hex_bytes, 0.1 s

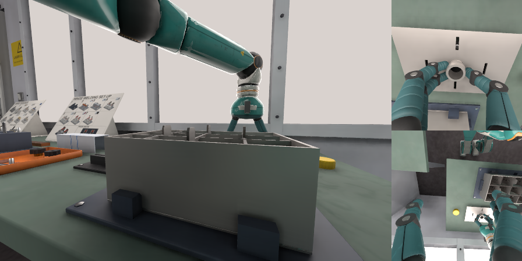R 254 -179 86, 0 100 0, -98 0 19, 126, tips 0 -75 146, 12 74 147, -12 74 147. L 147 82 387, -1 100 1, 95 1 -32, 27, tips 0 22 145, 12 -23 146, -12 -21 146. Base. Head 11 4. Camera 115, 0 8 100, 100 0 0

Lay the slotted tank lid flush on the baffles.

8008008008008008000008008008008008008008008008008038007C9800800800E8880080080080080F7FD80080C7F8800800800800800
